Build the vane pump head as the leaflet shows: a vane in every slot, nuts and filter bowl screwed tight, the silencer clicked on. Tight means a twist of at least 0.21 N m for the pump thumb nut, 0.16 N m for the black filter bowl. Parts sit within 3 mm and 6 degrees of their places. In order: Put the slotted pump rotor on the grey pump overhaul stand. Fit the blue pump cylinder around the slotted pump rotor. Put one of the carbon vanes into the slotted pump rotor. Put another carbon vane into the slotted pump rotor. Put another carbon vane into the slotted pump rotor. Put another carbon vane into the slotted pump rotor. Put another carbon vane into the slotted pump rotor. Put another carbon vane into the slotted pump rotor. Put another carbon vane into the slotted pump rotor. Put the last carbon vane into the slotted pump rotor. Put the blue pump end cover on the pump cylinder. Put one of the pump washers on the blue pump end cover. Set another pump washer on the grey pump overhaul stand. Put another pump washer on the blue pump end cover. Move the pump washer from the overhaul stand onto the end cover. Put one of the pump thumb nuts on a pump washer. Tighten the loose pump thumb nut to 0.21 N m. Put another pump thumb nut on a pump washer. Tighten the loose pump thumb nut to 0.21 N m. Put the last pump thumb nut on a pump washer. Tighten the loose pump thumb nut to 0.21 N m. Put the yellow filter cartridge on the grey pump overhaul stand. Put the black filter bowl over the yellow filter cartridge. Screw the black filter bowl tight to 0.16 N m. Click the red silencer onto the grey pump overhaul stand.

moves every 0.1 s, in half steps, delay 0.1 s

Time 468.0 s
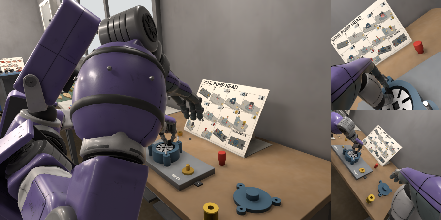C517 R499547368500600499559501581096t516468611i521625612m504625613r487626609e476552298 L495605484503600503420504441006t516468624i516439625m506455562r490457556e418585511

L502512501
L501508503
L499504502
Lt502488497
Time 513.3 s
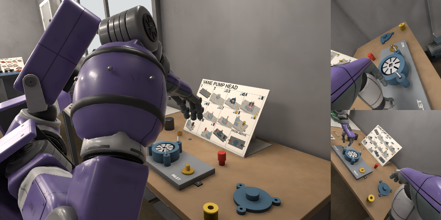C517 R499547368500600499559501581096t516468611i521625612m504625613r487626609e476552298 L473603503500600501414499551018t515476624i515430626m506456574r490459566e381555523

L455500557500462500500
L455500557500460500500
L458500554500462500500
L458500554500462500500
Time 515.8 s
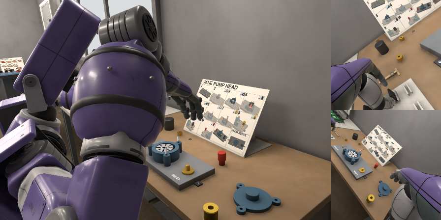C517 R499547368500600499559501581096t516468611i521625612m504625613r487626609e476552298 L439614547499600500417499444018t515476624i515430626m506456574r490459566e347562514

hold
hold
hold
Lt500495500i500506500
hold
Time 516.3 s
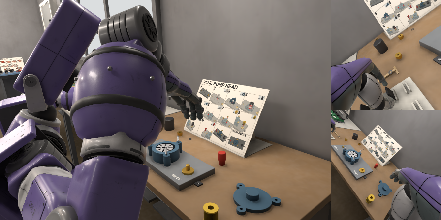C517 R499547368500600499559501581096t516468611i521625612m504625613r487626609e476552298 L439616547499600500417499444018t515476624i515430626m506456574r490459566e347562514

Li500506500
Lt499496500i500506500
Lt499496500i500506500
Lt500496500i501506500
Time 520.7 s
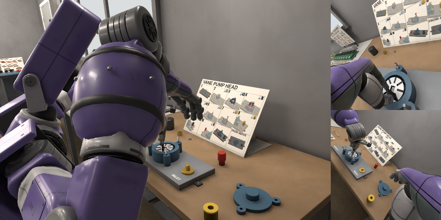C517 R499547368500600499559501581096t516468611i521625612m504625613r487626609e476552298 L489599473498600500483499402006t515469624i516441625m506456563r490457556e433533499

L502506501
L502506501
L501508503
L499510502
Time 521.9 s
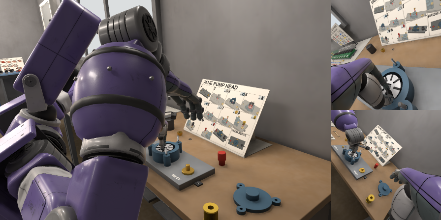C517 R498547368500600499559501581096t516468611i521625612m504625613r487626609e476552298 L489605474498600500483499402006t515469624i516441625m506456563r490457556e434537500

L500512500
L502508501
L502504501
hold
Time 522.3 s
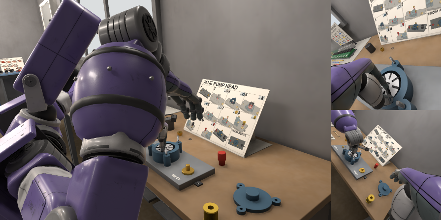C517 R498547368500600499559501581096t516468611i521625612m504625613r487626609e476552298 L489607474498600500483499402006t515469624i516441625m506456563r490457556e434538500

L500502500
hold
Lt501492498i501507498
Lt500501500i500501500
Li500499500
Lt500502500i500498500
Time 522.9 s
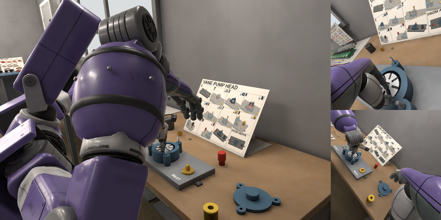C517 R498547368500600499559501581096t516468611i521625612m504625613r487626609e476552298 L489607474498600500483499402008t515471624i516440626m506456563r490457556e434538500

Lt500502500i500498500
Lt500503500i499497500
Lt500507500i499492500m500499503r500501504
Lt500508500m500501504r500501505
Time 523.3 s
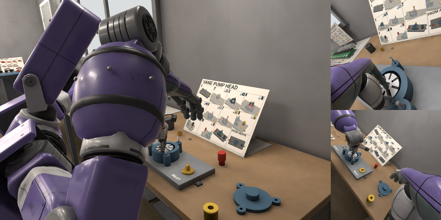C517 R498547368500600499559501581096t516468611i521625612m504625613r487626609e476552298 L489607474498600500483499402012t515473624i515436626m506455563r490458557e434538500

Lt500508500m500501508r500501505
Lm500500505r500501505
L499490502m500500504r500501505
L498474506500504500500m500499503
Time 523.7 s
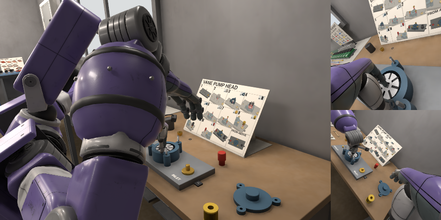C517 R499547368500600499559501581096t516468611i521625612m504625613r487626609e476552298 L489607474498600499483499402022t515480624i515430626m506456570r490459564e434537500

L487460521500508500500t500498501m500500502e468472515
L467456543500514500500t500496500m500500502
L452462565500518500500m500500502
L443474580500522500500t500497500
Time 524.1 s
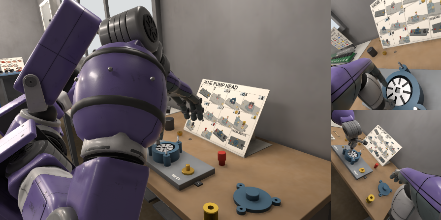C517 R499547368500600499559501581096t516468611i521625612m504625613r487626609e476552298 L483598482498600500474499404019t515477624i515430626m507456573r490459566e423533506

L439488592500524500500m500500502e380508561
L438494598500524500500e371520555
L439496596500524500500e370542548
L439496596500524500500e370556537
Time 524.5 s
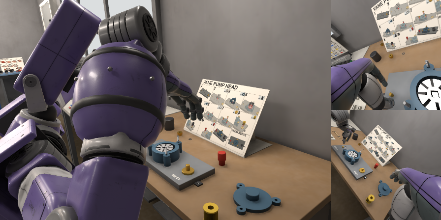C517 R498547368500600500559500581096t516468611i521625612m504625613r487626609e476552298 L471596501499600500457499410017t515476625i515430626m507457574r490459566e397538518

L435500595500524500500e370556522
L435502595501524498500e373560509
L435502590503522499500e384562498
L437498591502522501500
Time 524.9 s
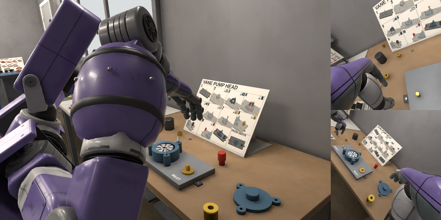C517 R498547368500600499559501581096t516468611i521625612m504625613r487626609e476552298 L457596521499600500442500418017t515476625i515430626m507457574r490459566e370550521

L438496589500524500500
L439496592500524500500
L437504591500524500500
L436512593500524500500
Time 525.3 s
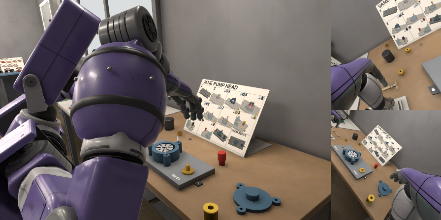C517 R498547368500600499559500581096t516468611i521625612m504625613r487626609e476552298 L444596540499600500429499430017t515476625i515430626m507457574r490459566e353559517

L441530586500524500500
L453550567503522499500
L466560546503518499500
L480558522500512500500
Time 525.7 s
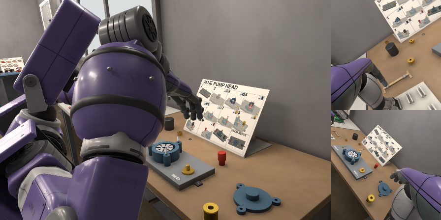C517 R498547368500600499559501581096t516468611i521625612m504625613r487626609e476552298 L434605555500600500419500442017t515476625i515430626m507457574r490459566e345563513

L493542506500506500500
L497520501
hold
hold
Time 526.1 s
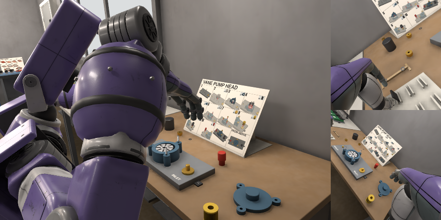C517 R498547368500600499559501581096t516468611i521625612m504625613r487626609e476552298 L433610556500600500417500444017t515476625i515430626m507457574r490459566e344564512

hold
L503514499t500501500
L503526497
L501528498
L500520500
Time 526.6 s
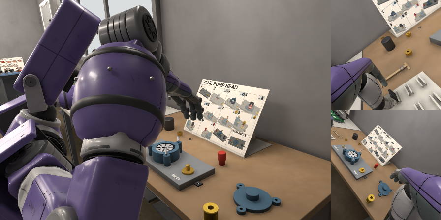C517 R499547368500600499559501581096t516468611i521625612m504625613r487626609e476552298 L433614556500600500417500444018t515476625i515430626m507457574r490459566e344564513

L500512500
hold
hold
hold
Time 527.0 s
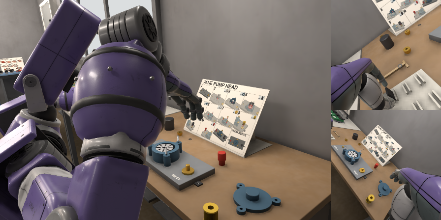C517 R498547368500600499559501581096t516468611i521625612m504625613r487626609e476552298 L433616556500600500417500444018t515477625i515430626m507457574r490459566e344564513

Lt500494500i500507500
hold
Lt500494500i501507500
Lt500495500i501507500
Lt500495500i501507500
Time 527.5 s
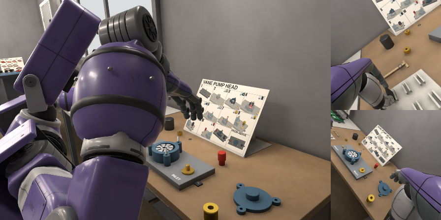C517 R498547368500600499559501581096t516468611i521625612m504625613r487626609e476552298 L433616556500600500417500444008t515470625i515438626m507456574r490459566e344564513

Lt500499499i500503499
Lt501493498i501507497m500500499
Lt501488496i502512495m500500497r500500497
Lt501484495i502514495
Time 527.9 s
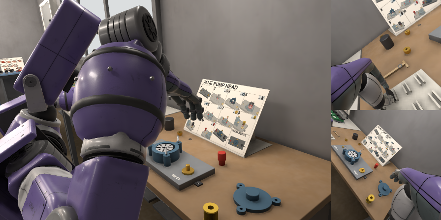C517 R498547368500600499559501581096t516468611i521625612m504625613r487626609e476552298 L433616556500600500417500444007t515470624i516440625m507456573r490459565e344564513

Lm500500497r500500497
Lm500500497r500500497
Lm500500497
L500490500t502486496m500500497r500500497
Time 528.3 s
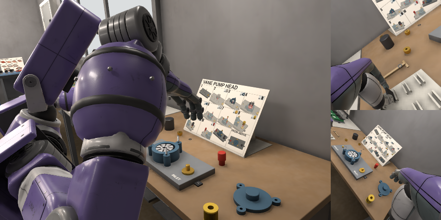C517 R498547368500600499559501581096t516468611i521625612m504625613r487626609e476552298 L433616556500600500417500444006t515469624i516440625m507456570r490459561e344564513

L501474498
L503456497500504500500m500500497r500499497
L503442497500508500500
L508428490498514499500m500500497r500499498
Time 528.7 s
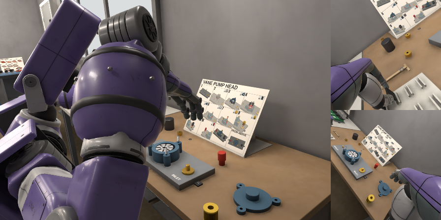C517 R498547368500600499559501581096t516468611i521625612m504625613r487626609e476552298 L434608555500600501416500446006t515469624i516440625m507456566r490459558e345563513

L517416481499518502500
L528418464499522502500m500500497r500499499
L541428443500522500500
L549446427500522500500
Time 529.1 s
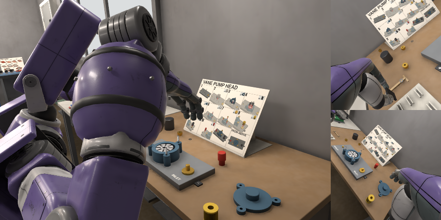C517 R498547368500600499559501581096t516468611i521625612m504625613r487626609e476552298 L439591548500600500409500459006t515469624i516440625m507456563r490458556e348560515

L554466421500522500500
L556482415498522499500
L559492410498522499500
Re499500502 L561498410500522500500e543474516
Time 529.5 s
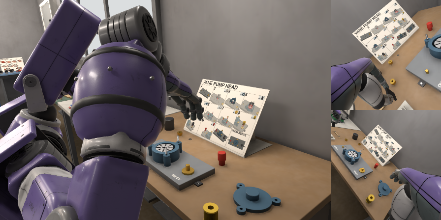C517 R498547368500600499559501581096t516468611i521625612m504625613r487626609e476552298 L451586530500600500404500474006t515469624i516440625m507456563r490457556e355557518

L565500410500522500500
L564498412498522499500
L560502408497522501500
L556500411500522500500
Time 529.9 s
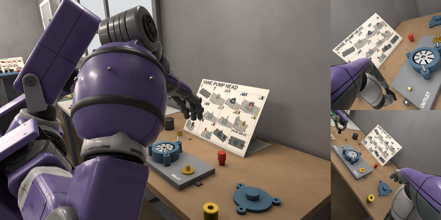C517 R499547368500600499559501581096t516468611i521625612m504625613r487626609e476552298 L464586511499600500401499490006t515469624i516440625m507456563r490457556e368551521

L557498413500522500500e567468506
L562500411499522497500
L563506416499522497500
L558522422500522500500
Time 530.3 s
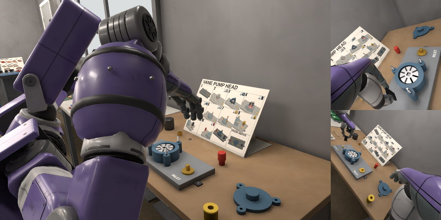C517 R499547368500600499559501581096t516468611i521625612m504625613r487626609e476552298 L477587492500600500400500506006t515469624i516440625m507456563r490457556e383546522

L550536430500520500500
L534546449498516499500e547502496
L516552472498510499500
L502540490499506497500
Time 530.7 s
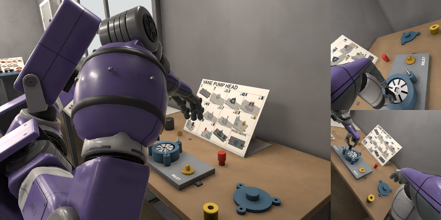C517 R499547368500600499559501581096t516468611i521625612m504625613r487626609e477552298 L484595481499600500402499517006t515469624i516440625m507456563r490457556e394546521

L499522497
L498504499500500500500
L499500502
hold
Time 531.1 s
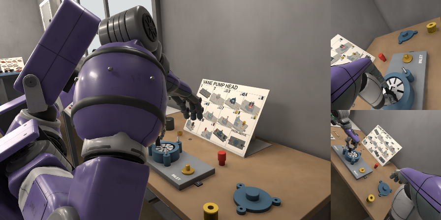C517 R498547368500600499559501581096t516468611i521625612m504625613r487626609e477552298 L484598481500600500402500518006t515469624i516440625m507456563r490457556e394547521

L500502500501500498500
L498504499502498496500
L498506499
L497510501
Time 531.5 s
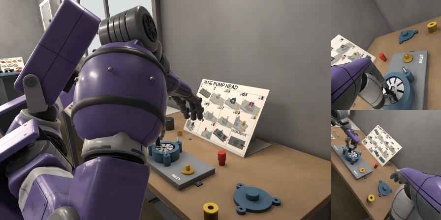C517 R498547368500600499559501581096t516468611i521625612m504625613r487626609e477552298 L484599481501600501402501518006t515469624i516440625m507456563r490457556e394548521

L499510502
L500510500
L501508498
L501510498
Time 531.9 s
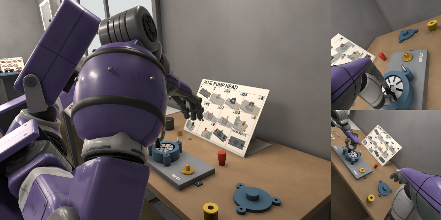C517 R498547368500600499559501581096t516468611i521625612m504625613r487626609e477552298 L484601481501600501402501518006t515469624i516440625m507456563r490457556e394548521

L500510500
L500510500
L500510500
L500512500
